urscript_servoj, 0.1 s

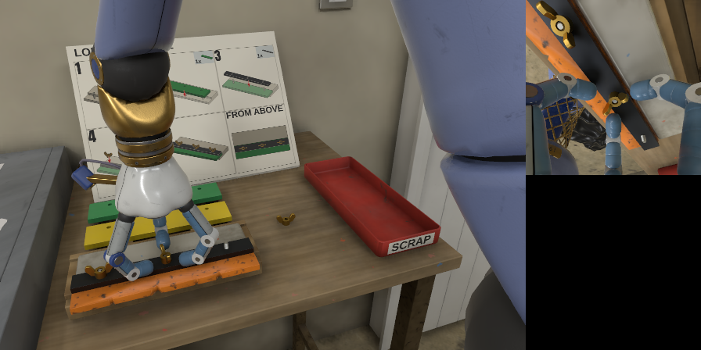R joints -11 24 -3 117 3 39 82, 456 58 52, -1 0 -100, 23 -97 -1, 39, tips 0 -28 132, 24 14 132, -24 14 133. Torso joints 530. Base. Camera 57 170 381, 74 -49 -46, -57 -82 -2
servoj([-0.1924, 0.4205, -0.0606, 2.0463, 0.0473, 0.6804, 1.4357])
rq_move(185)
set_thumb([0.000, -0.028, 0.132])
set_index([0.024, 0.014, 0.132])
set_middle([-0.024, 0.014, 0.133])
set_torso([0.530])
set_base([0.000, 0.000, 0.0000])

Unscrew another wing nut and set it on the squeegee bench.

servoj([-0.3037, 0.4253, -0.1869, 2.0484, 0.1194, 0.6800, 1.8725])
rq_move(184)
set_base([0.000, 0.000, -0.0002])
